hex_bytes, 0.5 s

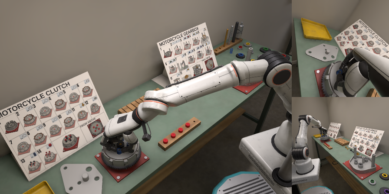R -115 804 654, -4 100 0, -99 -4 14, 6, tips 25 47 154, 25 83 157, 9 64 89, -14 61 79, -31 60 72. Base. Camera 1727, -1 63 78, 100 1 0

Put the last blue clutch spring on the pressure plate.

80280D6B1800800800E458007B68017F287C7F68007DE8B28047C387A7FD7DB86C800800800
